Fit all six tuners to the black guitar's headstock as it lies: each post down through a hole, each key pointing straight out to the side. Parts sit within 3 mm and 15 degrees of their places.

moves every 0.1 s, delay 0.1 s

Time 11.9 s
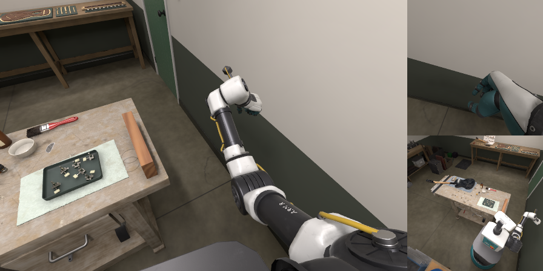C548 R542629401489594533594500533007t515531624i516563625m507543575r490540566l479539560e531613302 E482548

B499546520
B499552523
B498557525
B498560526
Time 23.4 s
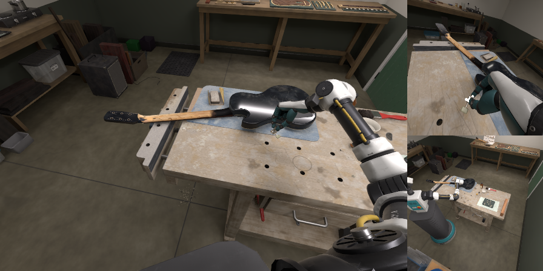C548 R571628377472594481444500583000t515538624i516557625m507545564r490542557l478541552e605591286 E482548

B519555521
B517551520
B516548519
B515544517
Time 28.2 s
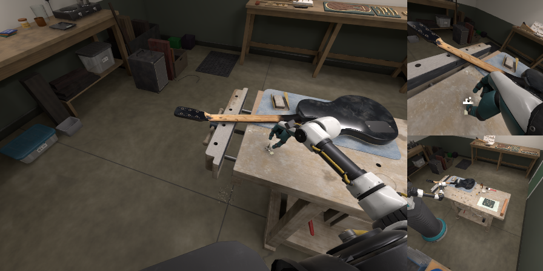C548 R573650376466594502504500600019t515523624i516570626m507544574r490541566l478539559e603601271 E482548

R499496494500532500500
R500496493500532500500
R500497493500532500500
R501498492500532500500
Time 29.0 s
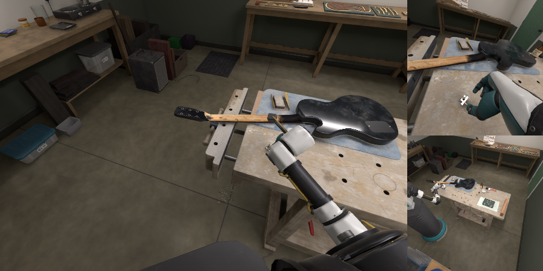C548 R575648371479594528580500560014t515526624i516567626m507544574r490541566l478539559e585619265 E482548

R500498494499522500500t500504500i500496500
R499499495499517500500
R499499497499510500500t500501500i500497499
Rt500505499i500493498m500499499r500500499l500501499
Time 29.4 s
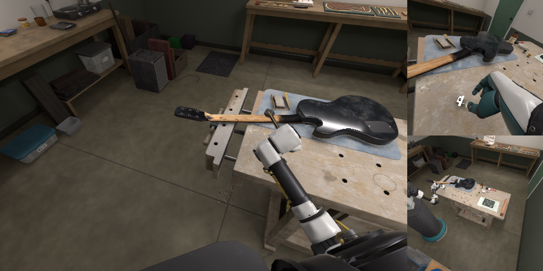C548 R575648370486594532592500539009t515530624i516563625m507544574r490541566l478539559e575624267 E482548

Rt500501500i500498500m499499500r500499500l501500500
R499499499t500505499i501495499m500500498r500500498l501501499
Rt499499501i499504501m500500501r500500501l500500501
Rm500500501
Rr500500501
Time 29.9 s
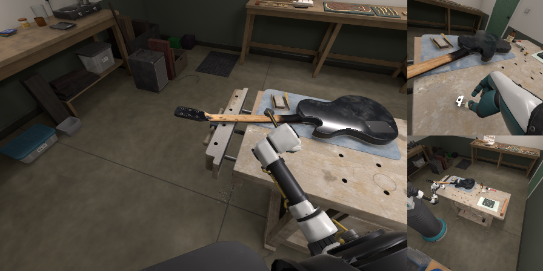C548 R575648369486594532592500539003t515533624i516558625m507544573r490540565l479539559e575624268 E482548

R499499501t500499500
hold
hold
hold
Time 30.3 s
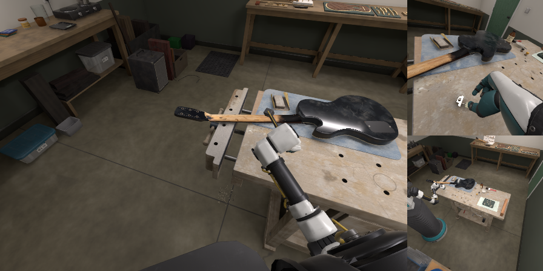C548 R575648370486594532592500539007t515531625i515562625m506544574r490540566l478539560e575624268 E482548

R496504507500496499500
R493510513500492499500
R491514515500493500500
R492514512
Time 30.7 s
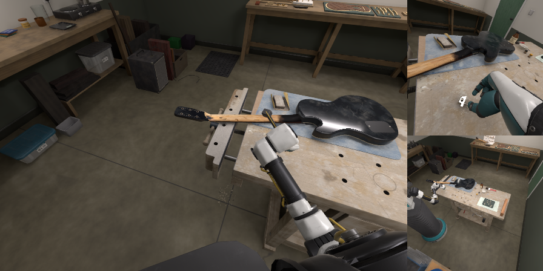C548 R574651373485594531589500545007t515531625i515562625m506544574r490540566l478539560e572625270 E482548

R494512508
R496510504t500502500i500499500
R497507502t501507499i501494499m500500498r500500499l500500499
R498504501t500502500i500499500m499500500r501500500l501500500
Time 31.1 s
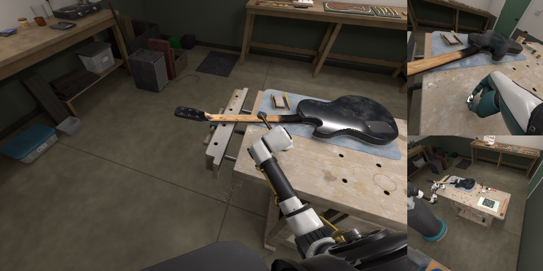C548 R572656376484594530589500546006t515532624i515562625m506544574r490540566l478539560e568626271 E482548

Rm500500501r500500501
Rm500500501r500500501
hold
Rt500505500i500495500
hold
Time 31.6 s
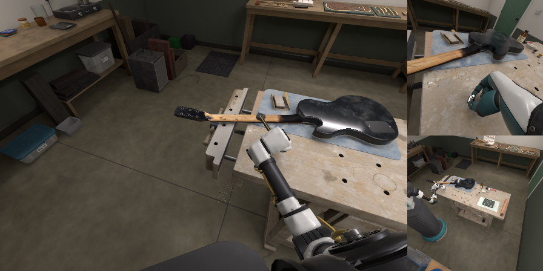C548 R572657377484594530589500546004t515533625i515561625m506544574r490540566l479539560e567626271 E482548

Rt500506500i501495500
Rt500502499i500498499
Rt501506498i501494498m500500498r500500498l500500499
Ri501493497m500500497r500500497l500500497
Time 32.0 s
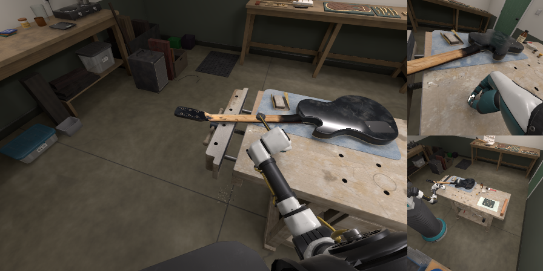C548 R572657377484594530589500546000t515537625i516557626m506544574r490540566l479539560e567626271 E482548

Rt501507498i501493498m500500497r500500497
Rm500500497r500500497l500500497
Rm500500497r500500497
Rm500500497r500500497l500500498
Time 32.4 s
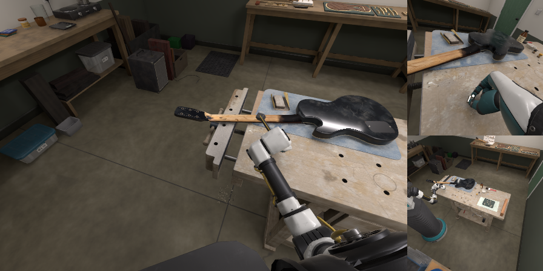C548 R572657377484594530589500546000t515537624i516556625m506544570r490540562l479539556e567626271 E482548

Rm500500497r500500497l500501498
R499498500499500499500t500508498i501493498m500500497l500501498
R499496502494498496500m500500497r500501498
R498493505489495493500
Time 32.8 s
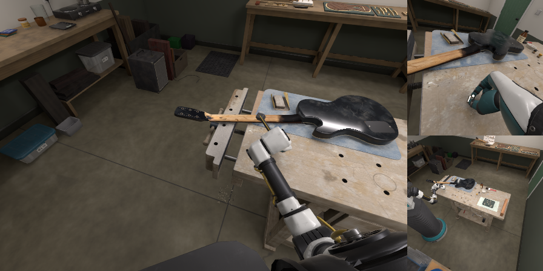C548 R572657377485595529589500546000t515537625i516556626m506544567r490540559l479540553e566626273 E482548

R497492508485489491500t501507498l500501499
R498494509483484489500r500501499
R497496509483481487500
R496497508483480485500
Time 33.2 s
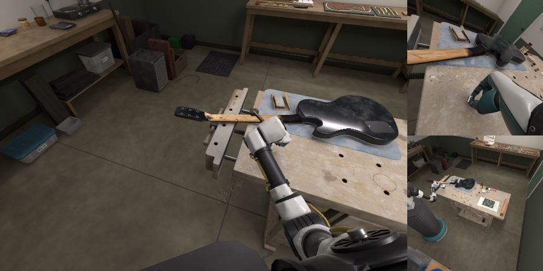C548 R572656379495600507579500561000t515537625i516557626m506544565r490542558l478541552e561624283 E482548

R495498507484480484500
R494498507486480483500
R493499505487480482500
R493500504488480482500
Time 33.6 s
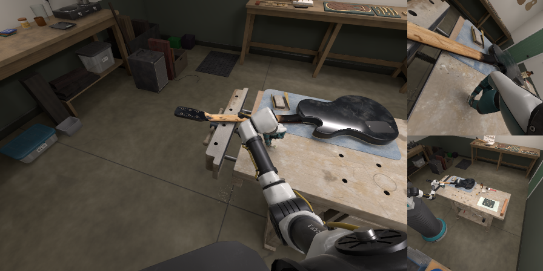C548 R571655382519597487559499581000t515537625i516556626m506544565r490542558l478541552e552622289 E482548

R493501503490480481500
R493502502491480480500
R492503500493480479500
R493504499494481479500
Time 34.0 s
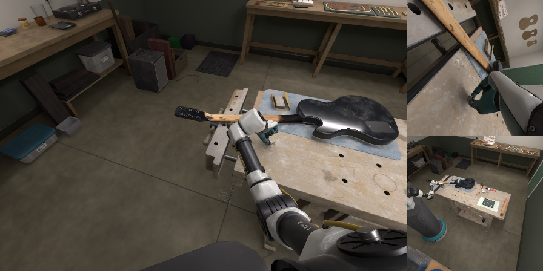C548 R569656383549585482534500594000t515537625i516556626m506544565r490542558l478541552e544623289 E482548

R493506498495483480500
R494507498497486481500
R495508499498492483500
R496508499499497486500t501505498i501495498
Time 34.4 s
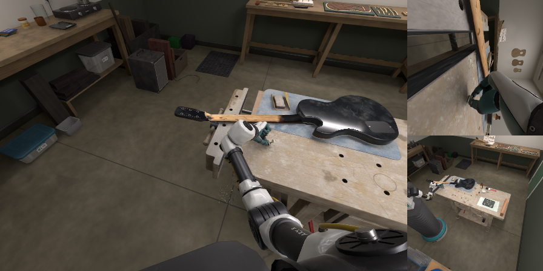C548 R568658383574567491512500599000t515537625i516556626m506544565r490542558l478541552e540625285 E482548

R497505499499500491500t500502499i500498499
Rt500499500i500501500
Rt500497500i500504500
Rt500495500i499505500
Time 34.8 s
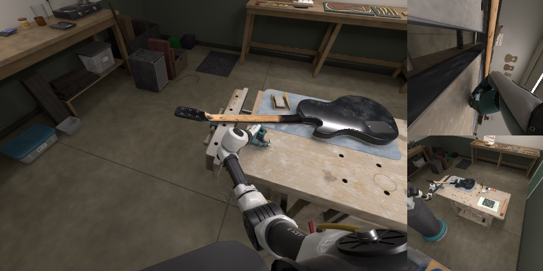C548 R567660383581558491511500599000t515536625i516557626m506544565r490542558l478541552e539625286 E482548

Rt500493500i499507500m500500502r500500502l500498502
Rt500495500i499505500m500500504l500498503
Ri500502500r500499506l501498503
R500497499t500495500i500505500l501499503
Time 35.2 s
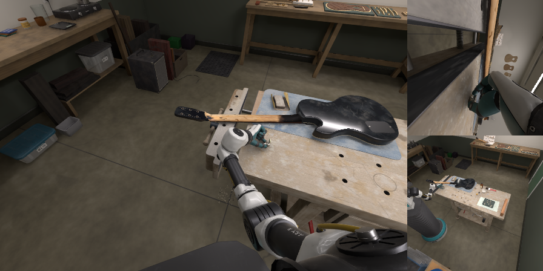C548 R567660383581559491511500599009t515530625i515564625m506544567r490542559l478540554e538625286 E482548

R500491499501500502500t500494500i500506500m500500502r500499505
R501485499501500506500m500500502l500500502
R503483498502500513500m500500502
R506484497502500520500m500500502l500500502
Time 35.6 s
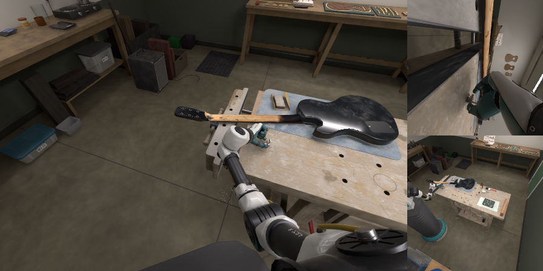C548 R568657383577563491511500599018t515524624i515570625m506544571r490540565l479539558e541625285 E482548

R508485497503500525500m500500502
R510486498503500529500m500500502
R511487498503500531500m500500502
R512489498503500531500
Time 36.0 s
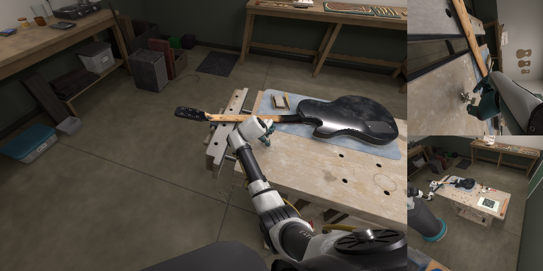C548 R571653383549587495511500599018t515524624i515570625m507544573r490540566l479538559e556624284 E482548

R511491498503500530500
R512494497504500531500
R513496497504500532500
R514498497503500532500
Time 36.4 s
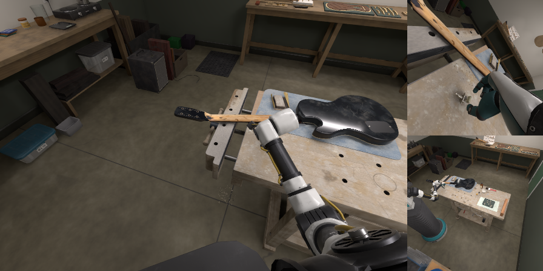C548 R574651382509600500511499599018t515524624i515570625m507544574r490540566l479538559e581616279 E482548

R513500498503500532500
R512503498503500531500
R510504498503500529500
R510504498503501528500
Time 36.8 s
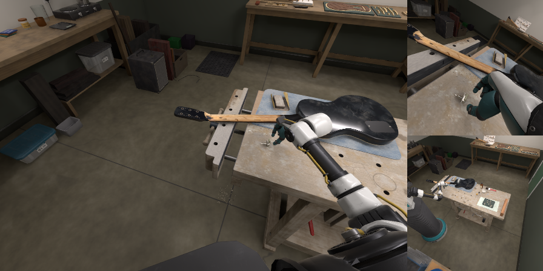C548 R577652382466594503510501599018t515524624i515570625m507544574r490540566l479538559e599603275 E482548

R509505499503501526500
R508507499503501525500
R506506500503501523500
R504504500503501519500
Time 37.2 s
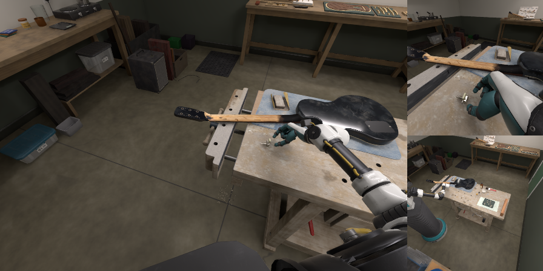C548 R579654382435576506510501599018t515524624i515570625m507544574r490540566l479538559e602598276 E482548

R501502500502500513500
R499500499501500506500
R498498499
hold
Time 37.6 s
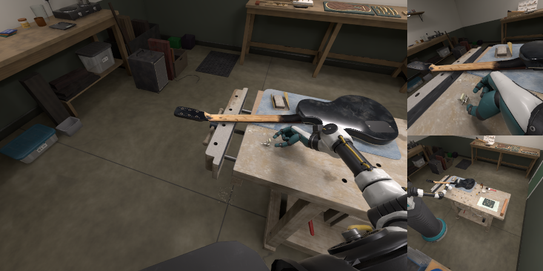C548 R580655382424564508511500599018t515524624i515570625m507544574r490540566l479538559e601598278 E482548

hold
R496503500
R492507501
R488509501
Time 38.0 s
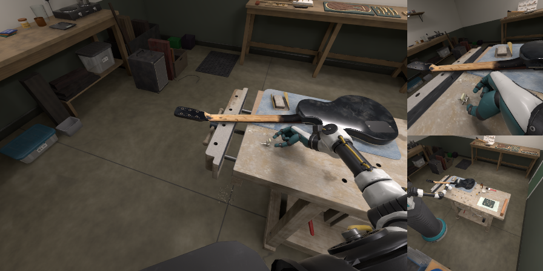C548 R579656382424565508511500599018t515524624i515570625m507544574r490540566l479538559e600600279 E482548

R487508501
R488506501
R491504500500500500500
R494502500
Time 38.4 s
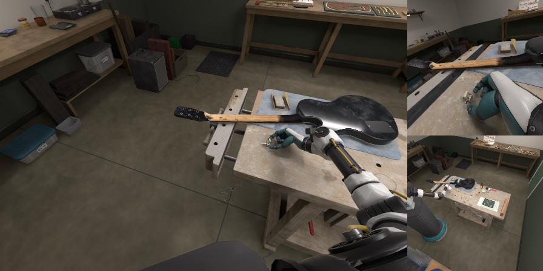C548 R575660383424565508511500599018t515524624i515570625m507544574r490540566l479538559e597603279 E482548

hold
R499499499
R499499499
Rt500505500i500495500
hold
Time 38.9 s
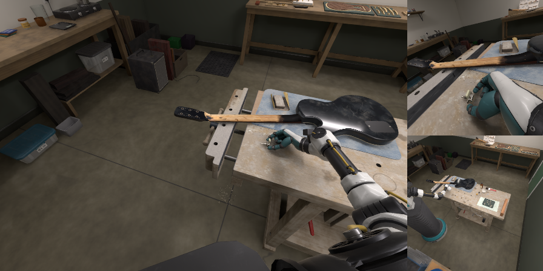C548 R574661383424564508511500599018t515524624i515570625m507544574r490540566l479538559e596604279 E482548

Rt500505500i500495500
Rt500505500i500495500
Rt500504500i500495500
Rt500504500i500494500
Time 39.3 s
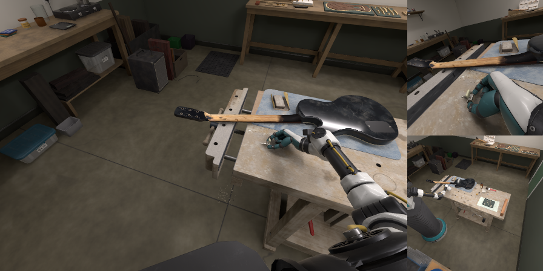C548 R574661383424565508511500599009t515530625i515564626m507544574r490540566l479539559e596604279 E482548

Rt500504499i500495499
Rt501511496i502489496m500500498r500500498l500501498
Rt502515495i503485495m500500497r500500497l501500497
Rt501512496i502489496m500500497l501500497
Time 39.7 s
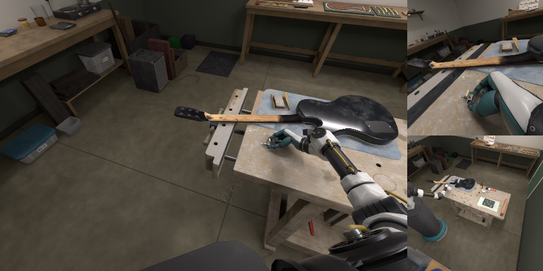C548 R574661383424565508511500599007t515530625i515562626m507544574r490540565l479539559e596604279 E482548

Rm500500497r500500497l501500497
Rm500500497r500500497
Rm500500497l500500498
Rt501509498i501492498m500500497r499500497l500500498
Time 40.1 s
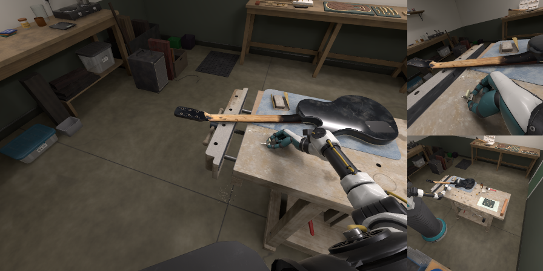C548 R574661383424565508511500599007t515531624i516562625m507544569r491540561l480539554e596604279 E482548

Rt501507498i501493498m500500497l500501498
Rm500500497r500501498
Rm500500497r500501498l500501499
R499497499m500501498l500501499
hold
Rr500502499l500501500
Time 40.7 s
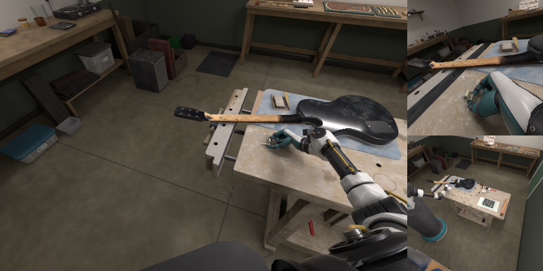C548 R574661383424564508511500599008t515531624i516562625m507544564r490541558l479540552e596604279 E482548

hold
hold
R498487499
R495475501
R485465504501499499500
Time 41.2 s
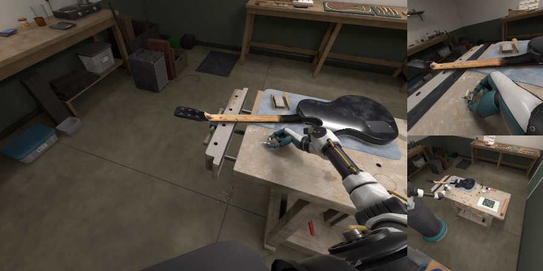C548 R573656383424565508511500599008t515531624i516562625m507545564r490543557l478541552e598602278 E482548

R474461508503497498500
R468463510507494494500
R465469512511490489500
R457471514515486486500
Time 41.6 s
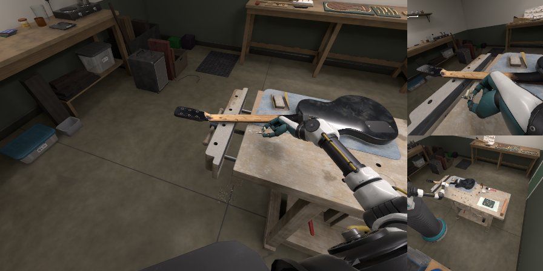C548 R564644386428569508504493600008t515531624i516562625m507545564r490543557l478541552e600601278 E482548

R448471516518484484500
R442473518519483483500
R438477519519483483500
R437481519519484483500
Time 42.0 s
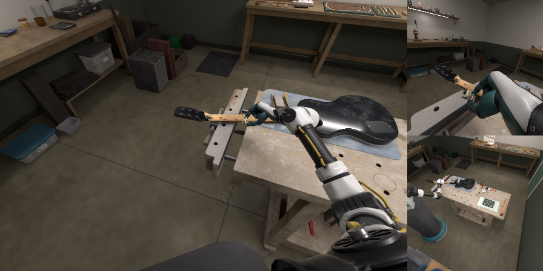C548 R541633395445582513474468591008t515531624i516562625m507545564r490543557l478541552e582611287 E482548

R435483519519484483500
R435484518518484483500
R436485518518484483500t501508498i501492498
R437488519519484483500t501510498i501490497m500500499l500500499
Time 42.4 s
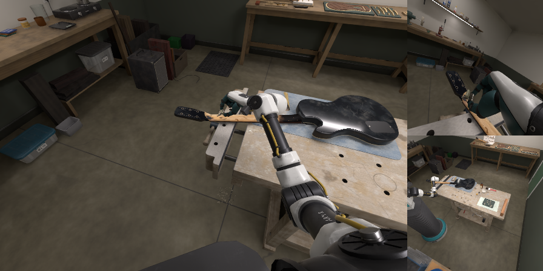C548 R515627403461589525446457572008t515531624i516562625m507545564r490543557l478541552e556615298 E482548

R438490519519484483500t501512497i501489496
R443492517519483483500t502513496i502487496
R447494514520483482500t502515495i503486495r499500499
R454497512520483482500t502517495i503484495
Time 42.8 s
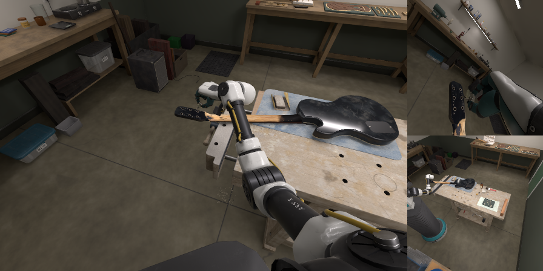C548 R492625412476588541421457544007t515531624i516562625m507545563r490543556l478541551e534609306 E482548

R460497509519484483500
R471497507518485484500
R480497504517486485500i502484494r500501500
R489498501514488488500
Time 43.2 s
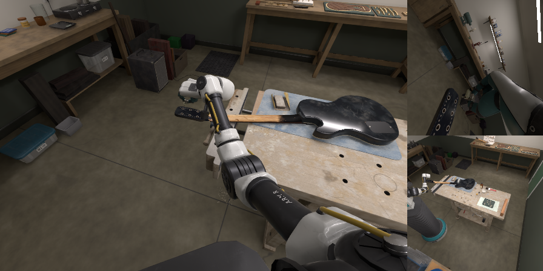C548 R480624416484580559406470515007t516532624i516562625m507545563r490543556l478541551e524604309 E482548

R494499499510491491500t501510497i501489496
R497499498506495495500t500506498i500493498
hold
Rt501507498i501493498
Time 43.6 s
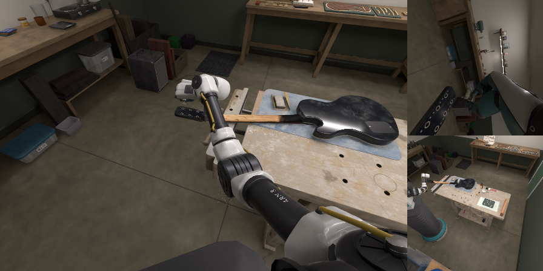C548 R478624416486575565403478504008t515531624i515562625m507545563r490543556l478541551e522603309 E482548

R500498499m500500501l500500501
hold
R500504499499498500500
R500516499499495501500
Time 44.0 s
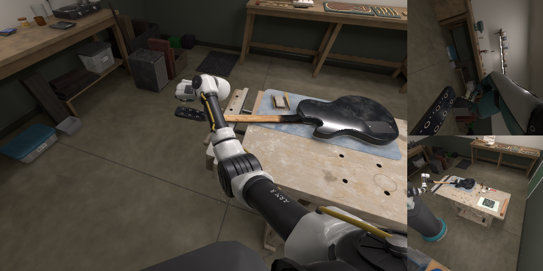C548 R478625416485575564403477503008t516531624i516562625m507545564r490543556l478541551e522603310 E482548

R499524499499494501500
R498525499500496501500
R497520499500498501500
R497516499500499500500
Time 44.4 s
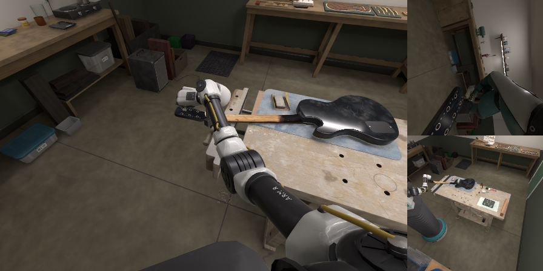C548 R478635417480575563403476498008t516531624i516562625m507545564r490543556l478541552e524602311 E482548

R497509499
hold
hold
hold
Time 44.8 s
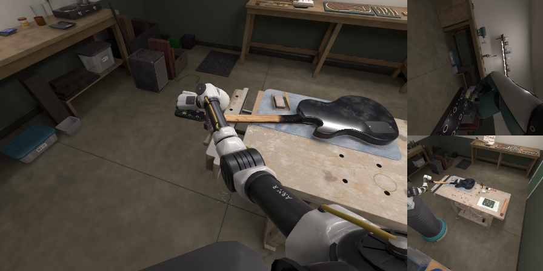C548 R477638417480575562403476497008t516531624i516562625m507545564r490543556l478541552e524601312 E482548

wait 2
R498499500
R497500501501501501500
R496501502
R496503501
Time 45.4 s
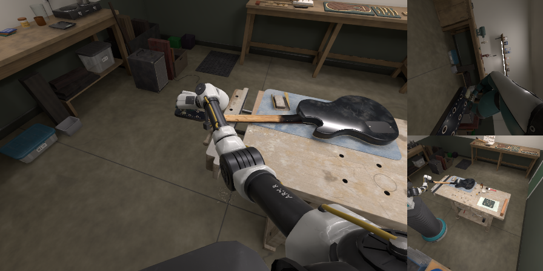C548 R476639418480575563403475498008t516531624i516562625m507545564r490543556l478541552e523600312 E482548

R496502501501500501500
R498503499503501502500t500507498r500499500l501500500
R499504497508502504500
R501505494513503506500
